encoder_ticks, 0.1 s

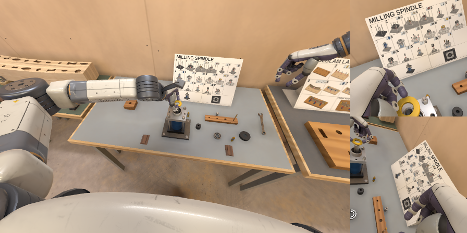R joints 116 63 -110 79 130 -71 -36, 570 -348 359, -13 11 -98, 64 77 0, 11, tips 15 29 124, 16 65 125, 7 44 75, -10 40 66, -21 39 60. L joints 79 43 -88 119 44 -63 94, 531 48 216, 2 -39 -92, -100 -2 -1, 22, tips 17 -21 107, 17 -71 108, 6 -44 65, -10 -42 58, -22 -41 53. Torso joints 705. Camera 125 10 649, 61 8 -79, 13 -99 0
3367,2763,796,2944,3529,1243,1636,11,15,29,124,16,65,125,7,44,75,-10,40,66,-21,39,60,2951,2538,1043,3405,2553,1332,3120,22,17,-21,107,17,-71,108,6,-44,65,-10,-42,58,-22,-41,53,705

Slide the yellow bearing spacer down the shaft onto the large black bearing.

3366,2763,796,2944,3530,1244,1636,11,15,29,124,15,65,125,7,44,75,-10,40,66,-21,40,60,2943,2540,1039,3403,2543,1342,3119,7,16,-25,105,17,-66,106,6,-45,63,-10,-43,57,-22,-42,52,705
